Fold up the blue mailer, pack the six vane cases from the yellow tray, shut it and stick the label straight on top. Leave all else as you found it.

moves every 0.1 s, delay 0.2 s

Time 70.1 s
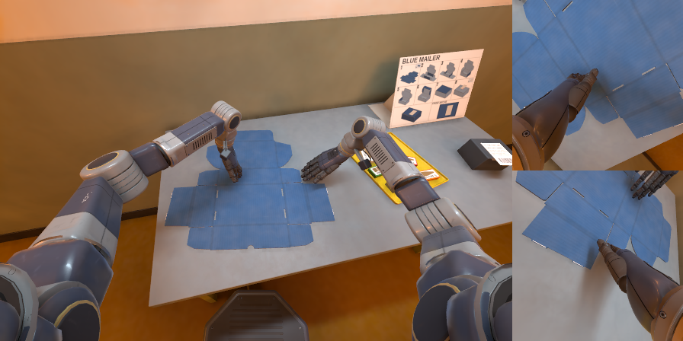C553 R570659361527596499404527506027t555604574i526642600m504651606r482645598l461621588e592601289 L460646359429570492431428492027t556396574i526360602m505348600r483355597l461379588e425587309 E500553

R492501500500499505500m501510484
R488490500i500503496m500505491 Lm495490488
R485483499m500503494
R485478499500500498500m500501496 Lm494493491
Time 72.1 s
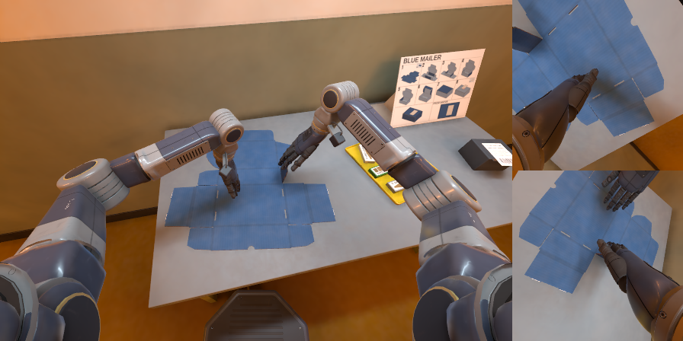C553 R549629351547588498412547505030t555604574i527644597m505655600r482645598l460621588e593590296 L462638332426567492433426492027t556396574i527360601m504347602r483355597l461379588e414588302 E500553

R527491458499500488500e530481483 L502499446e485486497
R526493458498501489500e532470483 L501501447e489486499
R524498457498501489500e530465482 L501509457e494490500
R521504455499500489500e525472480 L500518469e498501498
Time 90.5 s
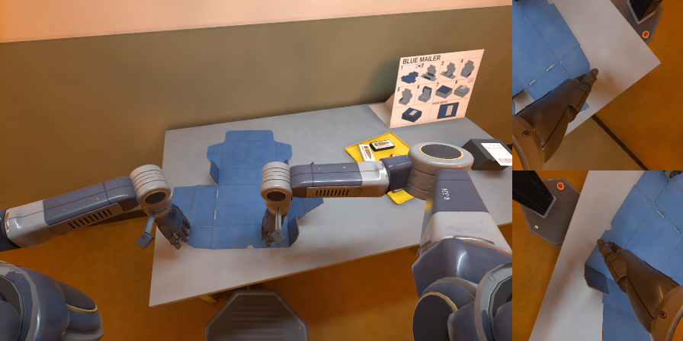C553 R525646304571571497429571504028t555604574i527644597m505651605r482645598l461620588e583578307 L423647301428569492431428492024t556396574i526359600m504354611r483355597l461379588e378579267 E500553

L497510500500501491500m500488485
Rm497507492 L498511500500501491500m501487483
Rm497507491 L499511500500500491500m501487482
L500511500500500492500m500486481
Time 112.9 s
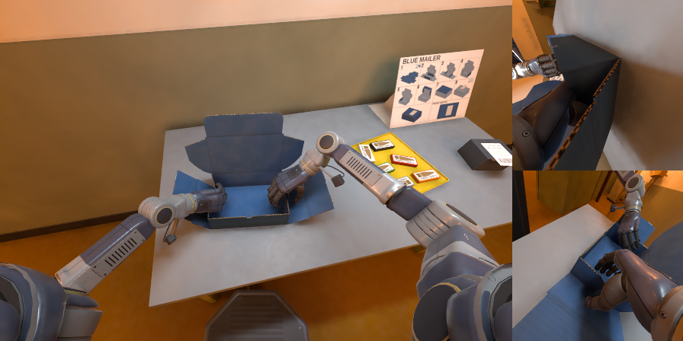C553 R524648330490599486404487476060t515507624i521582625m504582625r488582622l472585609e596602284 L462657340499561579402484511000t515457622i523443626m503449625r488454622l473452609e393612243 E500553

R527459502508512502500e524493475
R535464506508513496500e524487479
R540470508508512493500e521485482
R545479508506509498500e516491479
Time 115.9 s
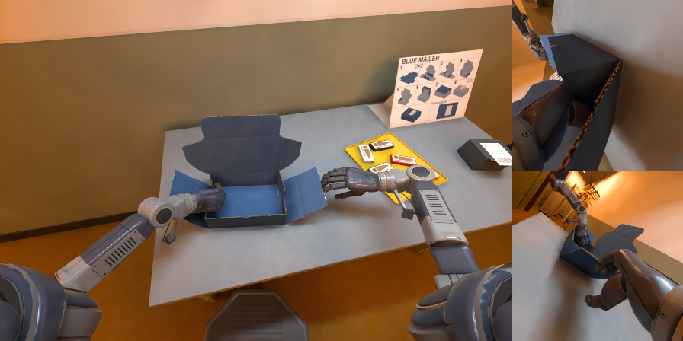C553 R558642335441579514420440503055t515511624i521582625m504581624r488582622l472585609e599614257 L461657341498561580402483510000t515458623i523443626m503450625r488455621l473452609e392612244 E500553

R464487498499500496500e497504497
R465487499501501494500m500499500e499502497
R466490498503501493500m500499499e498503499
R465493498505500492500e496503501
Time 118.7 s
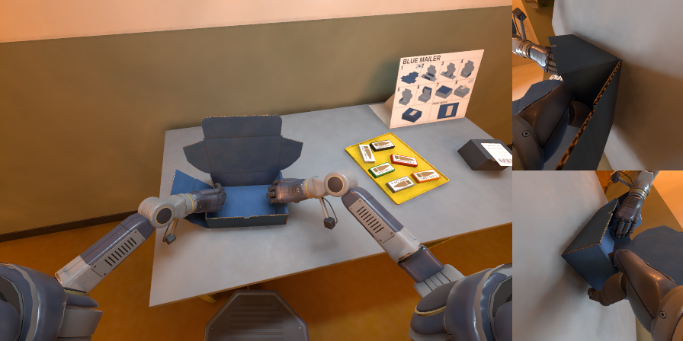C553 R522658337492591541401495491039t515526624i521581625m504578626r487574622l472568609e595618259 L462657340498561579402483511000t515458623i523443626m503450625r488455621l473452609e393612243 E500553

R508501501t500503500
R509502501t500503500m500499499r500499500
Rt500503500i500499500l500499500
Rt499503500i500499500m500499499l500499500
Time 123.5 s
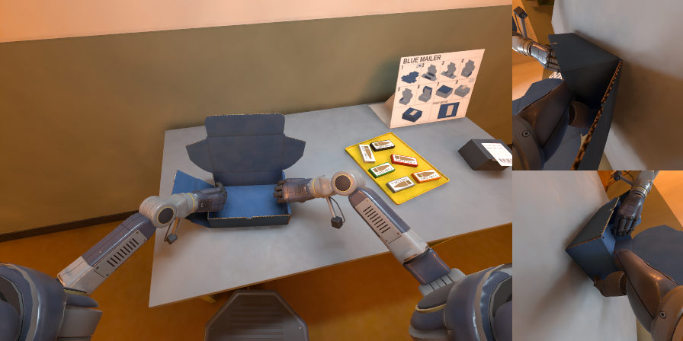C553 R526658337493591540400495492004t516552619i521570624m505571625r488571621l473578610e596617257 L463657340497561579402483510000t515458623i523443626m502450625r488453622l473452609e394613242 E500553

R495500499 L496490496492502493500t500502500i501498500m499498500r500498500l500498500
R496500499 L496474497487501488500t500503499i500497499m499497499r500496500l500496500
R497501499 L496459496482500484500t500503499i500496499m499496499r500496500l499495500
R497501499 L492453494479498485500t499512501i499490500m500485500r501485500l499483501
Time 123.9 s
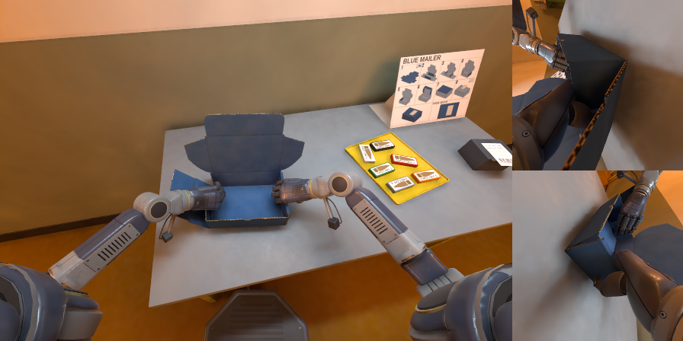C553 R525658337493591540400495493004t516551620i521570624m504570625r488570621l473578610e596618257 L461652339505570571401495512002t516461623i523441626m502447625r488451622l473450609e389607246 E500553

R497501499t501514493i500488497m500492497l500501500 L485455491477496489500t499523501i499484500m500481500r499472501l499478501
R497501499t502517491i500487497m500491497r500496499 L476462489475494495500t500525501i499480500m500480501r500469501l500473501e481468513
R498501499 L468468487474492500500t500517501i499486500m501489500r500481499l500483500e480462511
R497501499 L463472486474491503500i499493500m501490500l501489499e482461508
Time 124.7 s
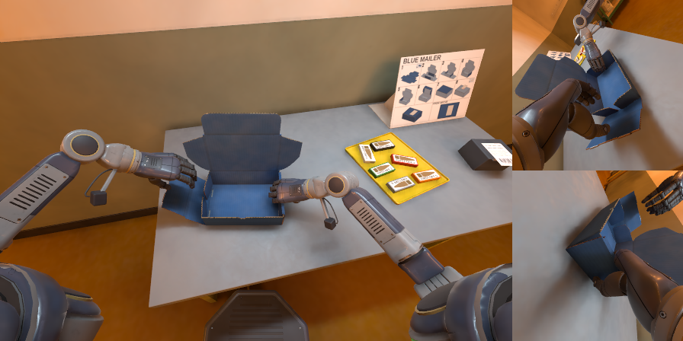C553 R522658337493591540400495493003t516551620i521570625m504569624r488569621l473579610e595618258 L437623328512598514402513489056t515488624i521417626m503418625r488417622l472416609e376584251 E500553

L445508497501501482500e506517488
L449515498502501482500e507517498
L458523498503502483500e508517507
L476534499502502486500e511518511
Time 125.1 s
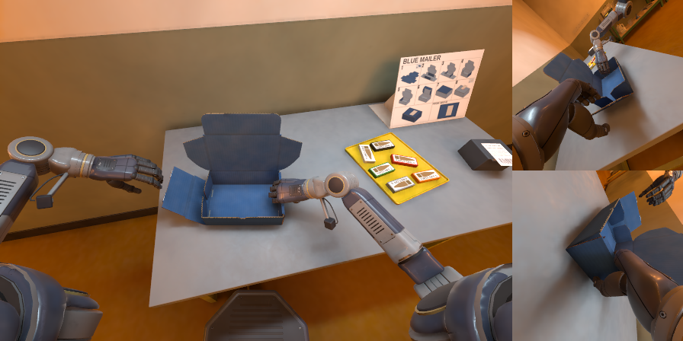C553 R523658337493591540400495493003t516551620i521569625m504569624r488569621l473579610e595618258 L415625327538592513408539490056t515488624i521417626m504418625r488417622l473415609e378591246 E500553

L493542500501501490500e512519514
L502546499501501493500e513519514
L505542499501501494500e513517515
L504526499
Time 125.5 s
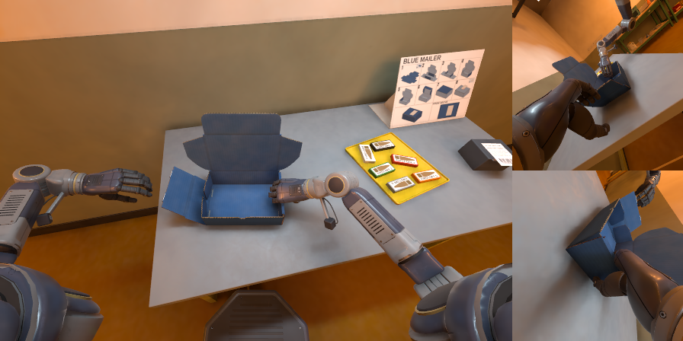C553 R523658337493591540400495493003t516551620i521569625m504569624r488569621l473579610e595618258 L409642326554583515417555494056t515488624i521417626m504418625r488417622l473415609e383599251 E500553

hold
hold
hold
R499505497508501500500t500510496i500490498m500492497r500497499l500501500
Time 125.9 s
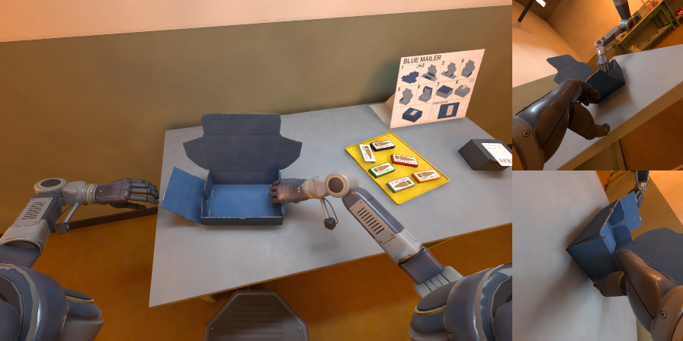C553 R523658337493591540400495493003t516551620i521569625m504569624r488569621l473579610e595618258 L410648326556581515419558494056t515488624i521417626m504418625r488417622l473415609e385601253 E500553

R499509496517502501500t500505498i500493498m500494497r500498500
R499512496521503500500t500503499i500495499m500495498l500502500
R499515497521502499500t501508497i500495499m500497500r500499500
R499516498515500498500t500508496m500498500
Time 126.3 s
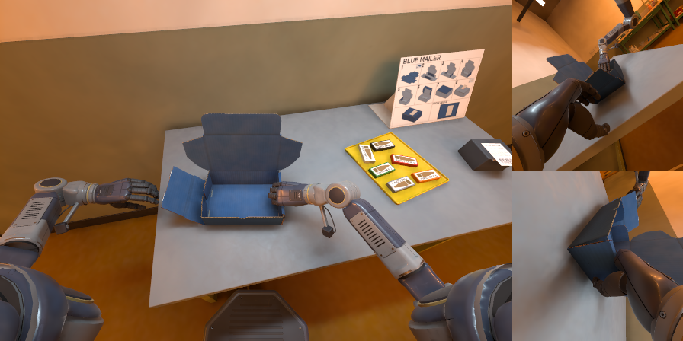C553 R522658337493582557400494496005t517548621i521568624m504568624r488569621l473580610e592622247 L410648327556581515418557494056t515488624i521417626m504418625r488417622l473415609e385601254 E500553

Rt499508497l500502500
R501519499t499507497i499498499r500499500
Rt499506497
Rl500502500
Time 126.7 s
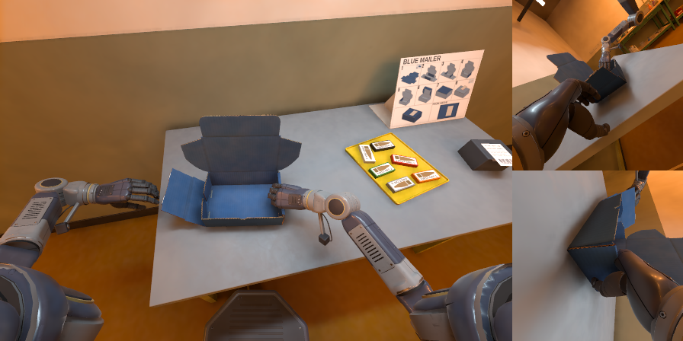C553 R522658337493579561400493498006t518547622i521567624m504569625r488570621l473582610e590624243 L410649327556581515418557494056t515488624i521417626m504418625r488417622l473415609e386601254 E500553

Rt498506498i500498500
L504498500500499500500
R501515499509497496500t498505498m500498500l500502500 L518492502500497499500
R501512499509496496500 L532485504500495499500
R501510499509496497500 L537481504500495500500e503507481
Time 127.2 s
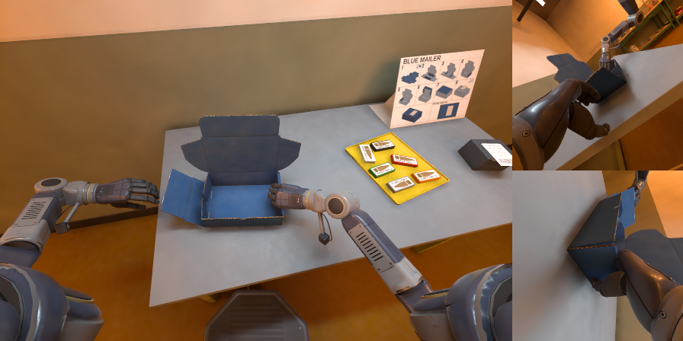C553 R522658337493580560400493498006t518547622i521568625m504569625r488570621l473584610e590624244 L412648327556581516419558493056t515488624i521418626m504418625r488417622l473415609e386603252 E500553

R501508499508496498500l500501500 L536480502500496500500e502504485
R501508499 L534479501e502503490
R501508499l500501500 L532479501e502503494
Rl500501500 L534484500502500503500e501502495
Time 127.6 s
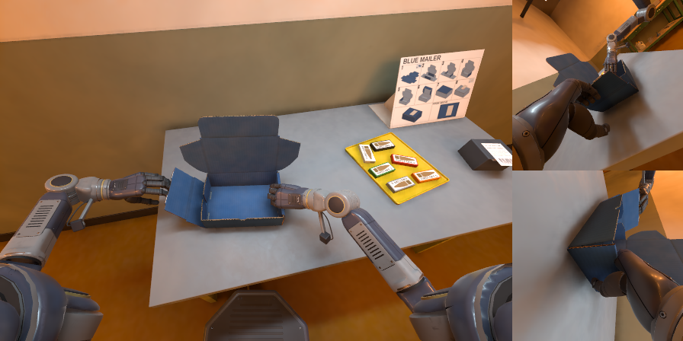C553 R521657337492579560400494495006t518547622i521568625m504568625r488569621l473586610e591623245 L427640329555581519419558488056t515489624i521417626m504418625r488417622l473415609e387605245 E500553

L536489501503499507500e501501496
Rl500501500 L538492502504499508500e500500499
Rl500501500 L538495502505500509500
Rl500502499 L536502503507501514500m501500500
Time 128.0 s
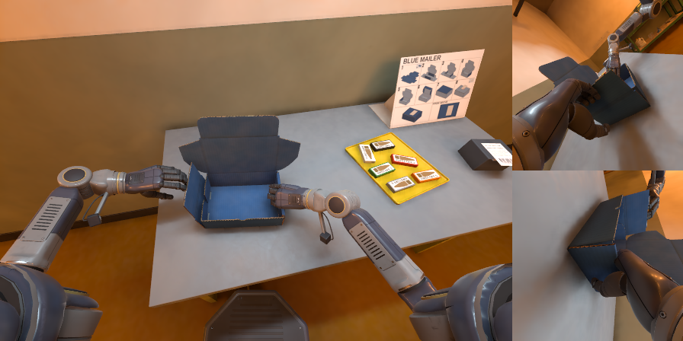C553 R521657337492579561400494495006t518547622i521568625m504568625r488569621l472588610e591623245 L442634330549584522416552489056t515488624i521417626m504418625r488417622l473415609e387605244 E500553

R501509500 L534511505509502519500
L529520505511503522500i500498500e494489518
Rr500499500 L522523505511503522500i500497500e494487519
L511515503507501514500e497492512
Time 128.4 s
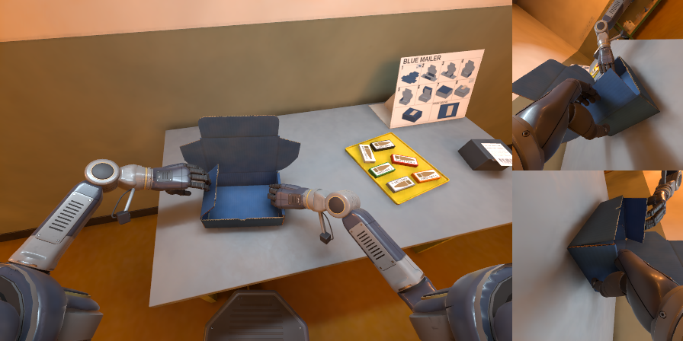C553 R521657337492579561400494495006t518546622i521567625m504568625r488569621l473587610e591623245 L456637332529591531405532495055t515489624i521420626m504418625r488417622l473415609e386602250 E500553

L503505501503500505500m499500500
Rr500499500 Li500499500
hold
hold
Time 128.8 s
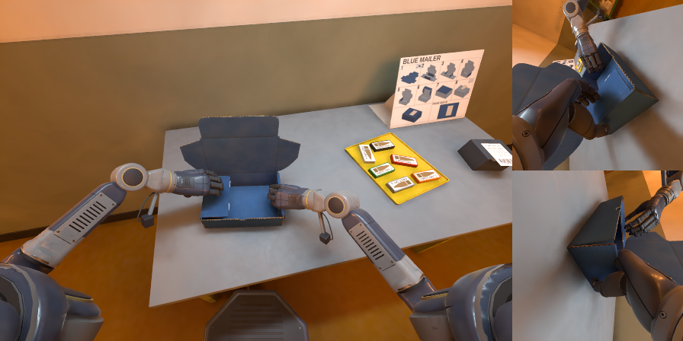C553 R521657337492578562400494495006t518546622i521567625m504568625r488569621l473586610e591623245 L459642333514591538401515499056t515489624i521417625m504418625r488417622l473415609e384601253 E500553

L501512499502500505500t500498500i500501500m500502500r500502500l500502500
L501524499503499510500t500495500i500505500m500505500r500505500l500505500
L499528499502499508500t500495500r500505500l500505500
L496527499501499505500t500495500i501500500m500505500r500505500l500505500
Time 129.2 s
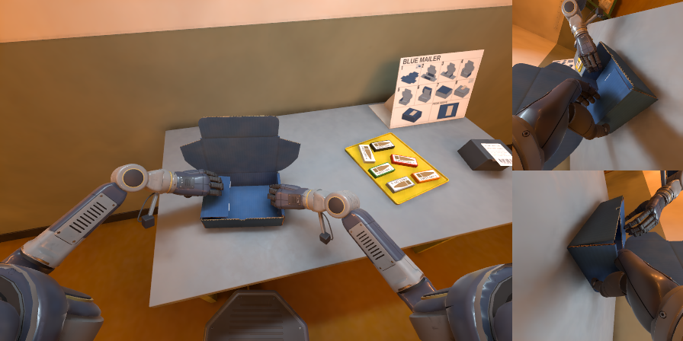C553 R521657337492578562400494495006t518546622i521567625m504568625r488569621l473586610e591623245 L459646333510591540401511499055t515488624i521417625m504419625r488418622l473417609e385601253 E500553

L495523500t500496500m500505500r500505500l500505500e502504498
L495518500t500496500m500505500r500505500l500505500
L495510500t500497500m501500500r500505500l500505500
L496504500t500496500r500505500l500505500
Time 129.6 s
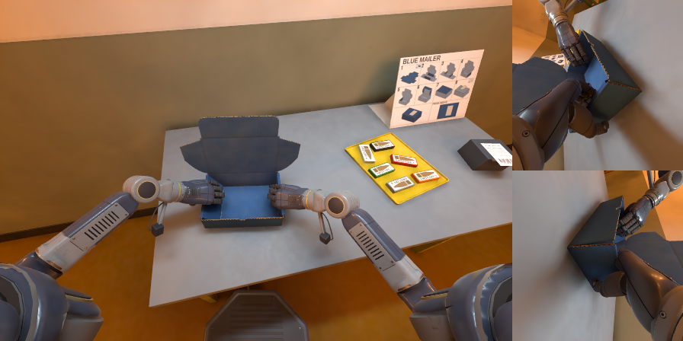C553 R521657337492578562400494495006t518546622i521567625m504568625r488569621l473586610e591623245 L457656333504591541400505498046t515482624i521418625m503424625r488425622l473424609e386603252 E500553

L498501500r500505500l500505500
L498500499t500496500r500500499l500505500
L497500499t500497500r500500499l500505500
L496500500t500497500l500505500
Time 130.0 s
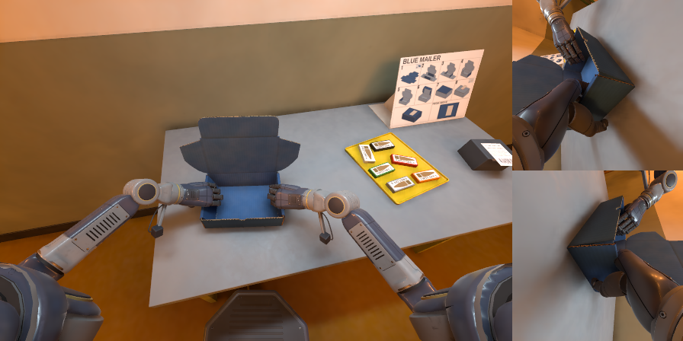C553 R521657337492578562400494495006t518546622i521567625m504568625r488569621l473586610e591623245 L456658333504591541400505498043t515478624i521418625m504423625r487428622l472430609e386603251 E500553

L495500500t499497500r500500501l500501500
L494500500t499497500r500500501
L494500500t500497500
L493501501t500497500m500501500r500501499l500501500
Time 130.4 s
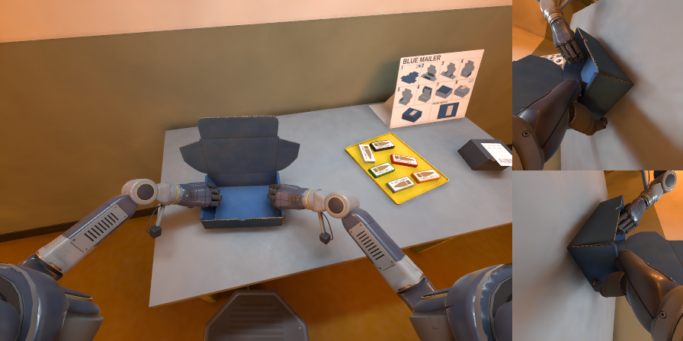C553 R521657337492578562400494495006t518547622i521568625m504568625r488569622l473587610e591623245 L455658333504591541400505499039t515474624i521418625m504422626r487425622l472432609e386603250 E500553

Lt500497500
L495500501t500497500m500501499l500501500
L495500501t500497500r500501500
Lm500501499r500501500
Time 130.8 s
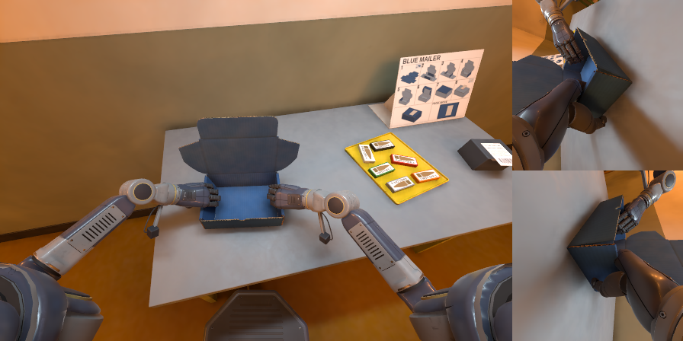C553 R521657337492578562400494495006t517547622i521568625m504568625r488569622l473587610e590623245 L454658333504591541400505499038t515471624i521416625m504419626r487423622l472429610e386603250 E500553

L495500502t500498500i499500500m500501500r500501500l500502500
Lt500498500m500501500l500501500
Lt500500499i500502500r500501500l500493500
L496500501t501490496i500509500m500505499r500502499
L496500501500499500500t502478491i500516499m500509498r500504499
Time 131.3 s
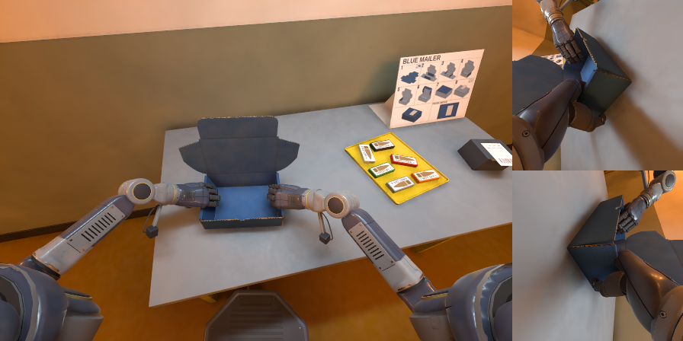C553 R521657337492578562400494495006t517547622i521568625m504568625r488569622l473587610e590623245 L453658333504591541400505499036t515467624i521415625m504417626r487421622l472426610e386603250 E500553

Lt504470486i499521497m500512497r500505499l500500499
Lt503479489i499520497r500505499l500500499
Lt502483491i499520497m500511498r501505499l500501500
Lt502484492r501505500l500501500
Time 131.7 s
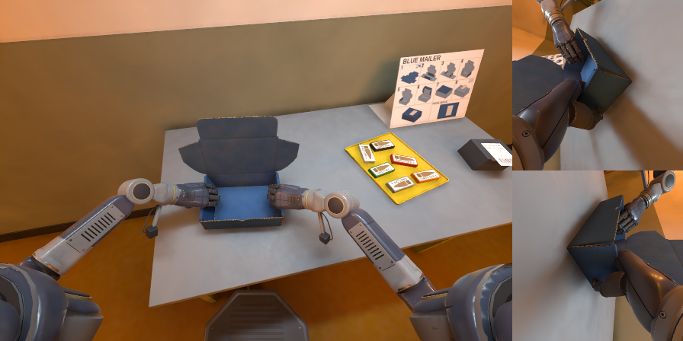C553 R521657337492578562400494494006t517547622i521568625m504569625r488569622l473587610e590623245 L453658333504591541400505499019t517453619i521419625m505420625r487423621l472422609e386603250 E500553

Lt502484492i500518497m500510498r500505500l500503500
Lt502483491
Lm500508498r500505499l500503500
Lt502483491i499515497l500503500
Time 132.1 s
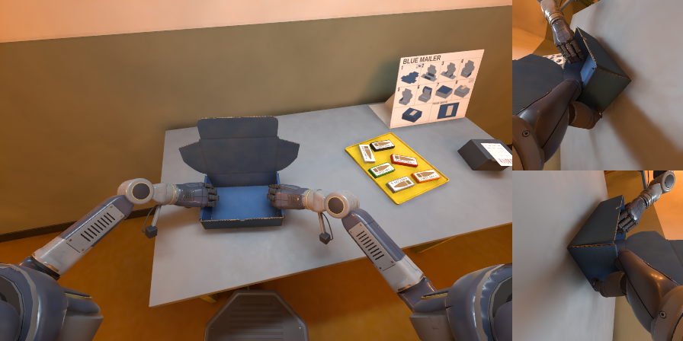C553 R521657337492578562400494494006t517547622i521568625m504569625r488569622l473587610e591623245 L453658333504591541400505499010t516451618i521425625m505425624r487426621l473424609e386603249 E500553

Lm500507499r500505500
Lt503484492m500506499r500504500l500502500
Lt502487494i499509498r500504500l500502500
Lt503486493i500510498r500505499l500502500
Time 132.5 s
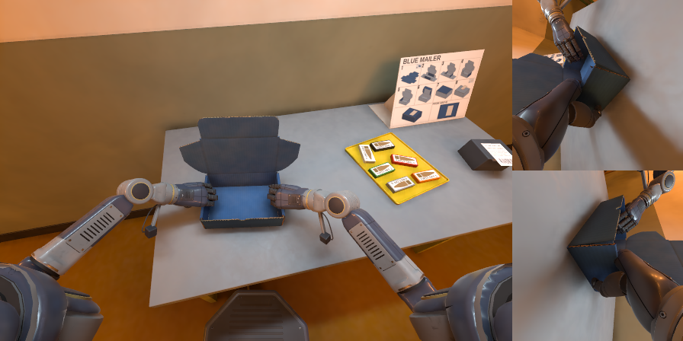C553 R521657337492578562400494494006t517547622i521568625m504568625r488569622l473588610e591623245 L452658333504591541400505499004t516448618i521429624m505429624r487429621l473427609e386603249 E500553

Lt503484491i500511498m500506499
Lt503483491i500512498m500507499l500502500
L500499499500499500500t503483490i499512497
Lt503482490i499513497r501505499
L499500499m500507498l500502500
L499500499500499500500
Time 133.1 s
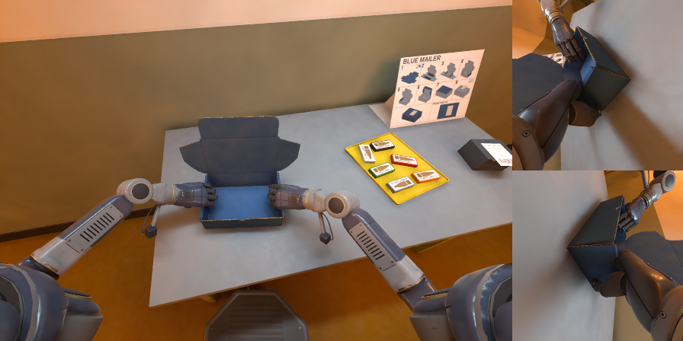C553 R521657337492578562400494494006t517547622i521568625m504568625r488569622l473588610e591623245 L452658333503591541400505498004t516448619i521430625m505429625r487429621l472428609e386603249 E500553

Lm500508498
hold
L499500500
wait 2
L499503498509499500500t503485492i500512497m500507498r500505499
L500507496518499501500t502490495i500509498m500505499r500504499
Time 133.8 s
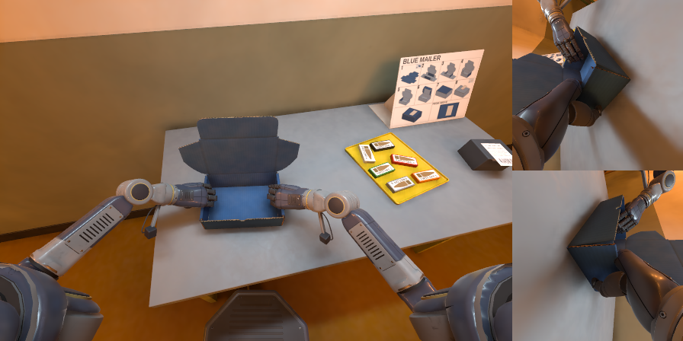C553 R521657337492578562400494494006t517547622i521568625m504568625r488569622l473588610e591623245 L452658333503591541400505498004t516448619i521429625m504429625r488429621l472429609e386603249 E500553

L501509495521499501500t502493497i500506499m500504499
L502513495520500502500t501494498i499507499r500503499e513513467
R501509500505499498500 L501515496514501503500t500495498i499505499r500502500e510509478
Lt499494497i499503499m500502499
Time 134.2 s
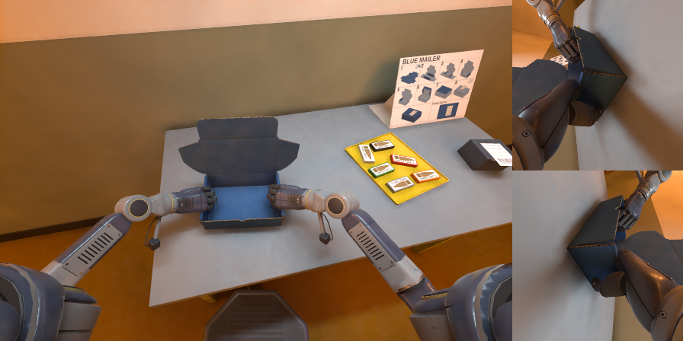C553 R521657337492578562400494494006t517547622i521568625m504569625r488569622l473588609e590623245 L452658333502579562400506496005t518451621i521431625m505430625r488430621l472429609e389608237 E500553

Lt499494497m500503499
Lt499494498
Lt499495498
Lm500502500
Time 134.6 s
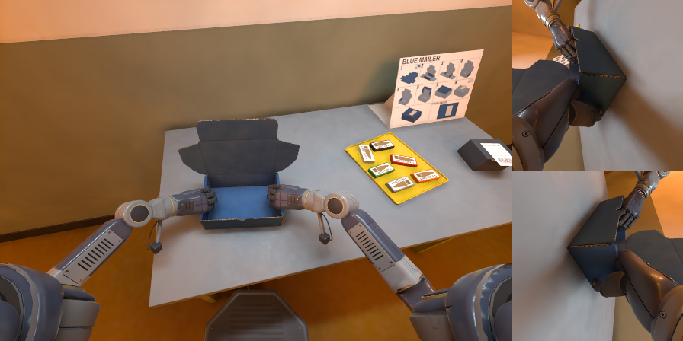C553 R520657337492578562400494494006t517547622i521568625m504569625r488569622l473588609e590623245 L452657333502579562400506496006t517452621i521431625m505431625r488430622l472429609e389608236 E500553

Rt500509497i500496499m500497499r500498499 L499513498t499492496i500504499m500503499r500502499
R500504501503499499500t501519491i500490498m500494498r500496499l500501500 L500506498504501502500t501482490i500510497m500506498r500504499l500502500
R499497501501500500500t502526485i499486496m500492497 L500497498501500500500t502476486i500514496m500508497
R498485500502500500500 L501484499t502476486
R499474500503500500500t503526485i499485495m501491497r500495499 L501473499r500504499l500502500
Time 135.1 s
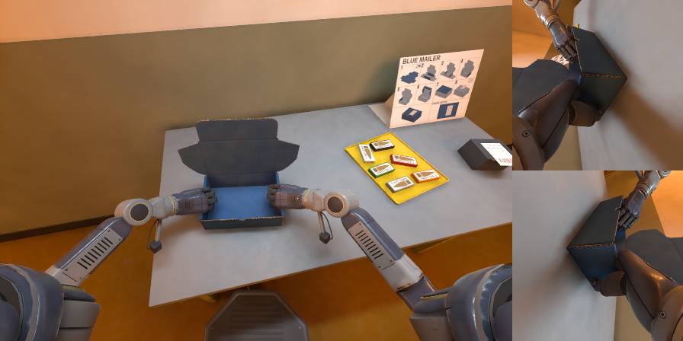C553 R520657337492580560400494495004t517548622i521567625m504568625r487569621l473589609e590623245 L452657332502581559400506495004t517451621i521432624m504431625r488430621l472430609e388607236 E500553

R500480498l500499500 L502479498503500500500
Ll500502500
Li499513496
Rl500499500
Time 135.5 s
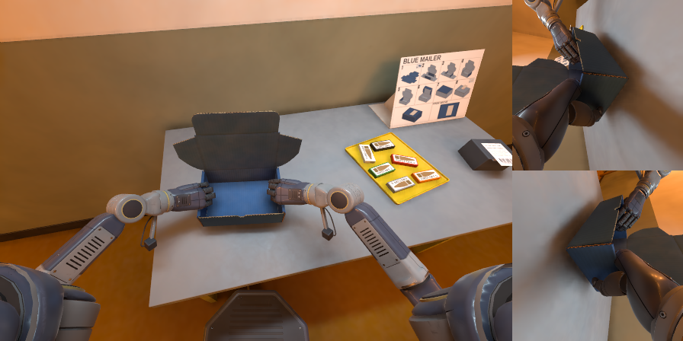C553 R520650337492578562400494494004t517548622i520567625m504568625r487568621l473588609e592622247 L452649332502579561400506496004t517451621i521432624m504432624r487431621l472430609e387605236 E500553

hold
B501494502
Rl500499500 B502483507
B502472512
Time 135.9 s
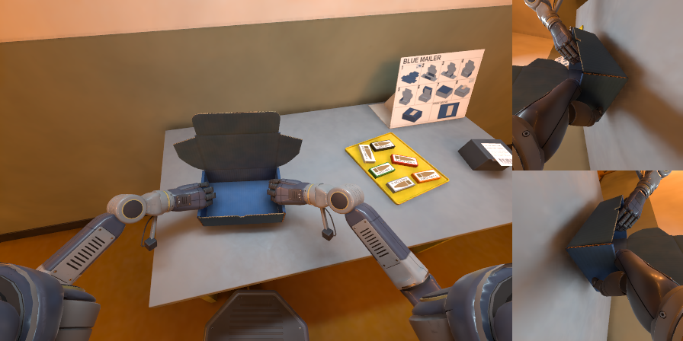C553 R521650337492578562400495494004t517548622i520567624m504568625r487568621l472587609e593622246 L453650332502579562400506496004t517451621i521433624m504432624r487431621l472430609e388605236 E500553

B503461516
B505452519
B506445522
B506440525
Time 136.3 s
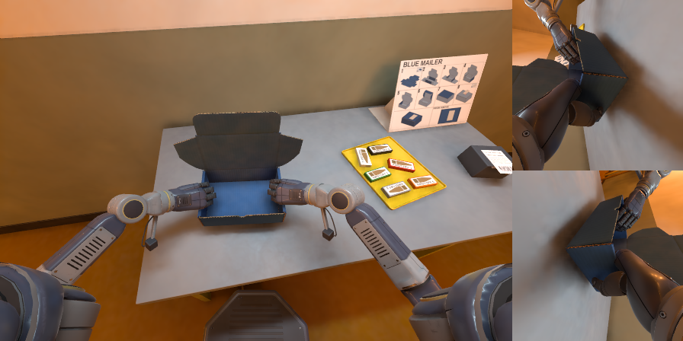C553 R521650337492578562400495494004t517548622i520567624m504568625r487568621l472586609e593622246 L453650332502579562400506496004t517451621i521433624m504432624r487431621l472430609e388605236 E500553

B506436527
B507435527
B507437526
B506440525
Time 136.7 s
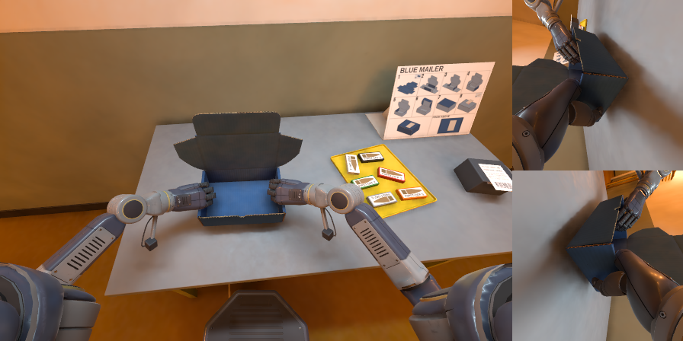C553 R521650337492578562400495494004t517548622i520567624m504568625r487568621l472586609e592622246 L453650332502579562400506496004t517451621i521433624m504432624r487431621l472430609e387605236 E500553

B505446522
B505453519
R497499499 B504462516
B503472512
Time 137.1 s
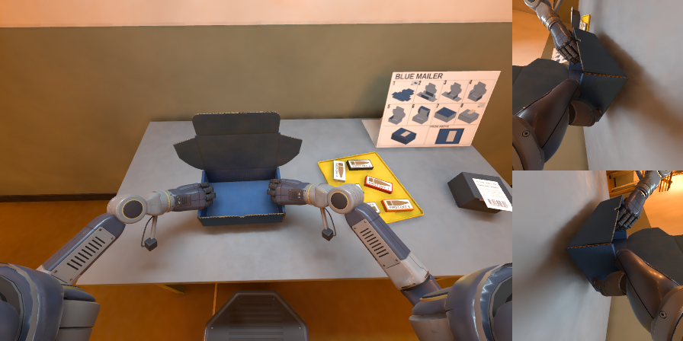C553 R520650337492578562400494494004t517548622i520567624m504568625r487568621l472586609e591622246 L452650332502579562400505496004t517451621i521433624m504432624r487431621l472430609e386605236 E500553

B501484507
hold
hold
hold
